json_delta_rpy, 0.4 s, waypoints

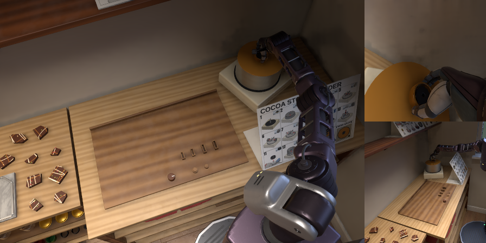R 544 -574 202, 1 0 -100, 80 -60 0, 48, tips 13 9 105, 21 69 106, 5 70 106, -9 36 47, -18 35 43. Base. Camera 87 155 1156, 40 -25 -88, -64 -77 -7

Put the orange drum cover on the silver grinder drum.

{"arm": {"position": {"x": -0.5, "y": 0.4, "z": -0.5}, "rotation": {"roll": 0.0, "pitch": 0.0, "yaw": 0.1}, "grip": 0.81, "thumb": {"thumb_x": 0.0, "thumb_y": -11.8, "thumb_z": 0.0}, "index": {"index_x": 0.1, "index_y": 11.5, "index_z": 0.1}, "middle": {"middle_x": -0.1, "middle_y": 11.4, "middle_z": 0.2}, "ring": {"ring_x": 0.0, "ring_y": 0.0, "ring_z": 1.0}, "little": {"little_x": 0.0, "little_y": 0.0, "little_z": 1.0}}, "base": {"forward": -0.1, "left": 0.0, "turn_left": 0.0}}
